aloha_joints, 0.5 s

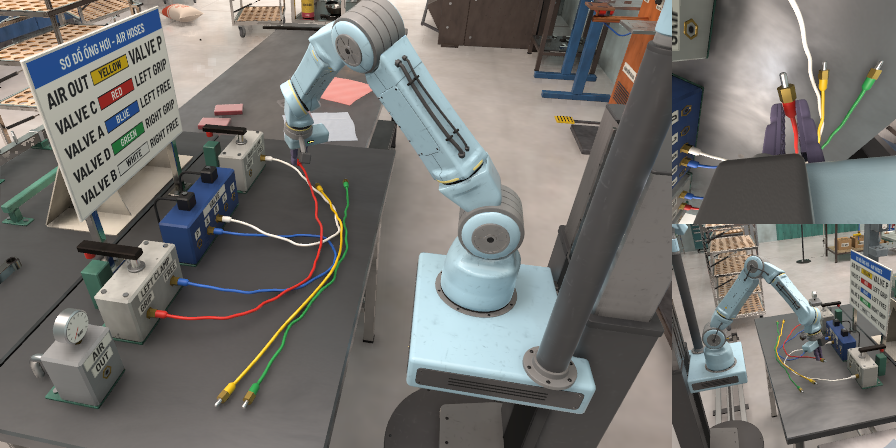R joints 3 34 -36 106 16 39 -10, 520 -276 110, 16 -21 -97, -79 -62 0, 12. Torso joints 505. Base. Camera 199 798 692, 16 -80 -58, -98 -20 0
[0.060, 0.598, -0.622, 1.843, 0.276, 0.676, -0.173, 0.17, 0.505, 0.000, 0.000, 0.000]

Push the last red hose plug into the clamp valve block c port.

[0.044, 0.555, -0.573, 1.862, 0.246, 0.668, -0.246, 0.00, 0.505, 0.000, 0.000, 0.000]
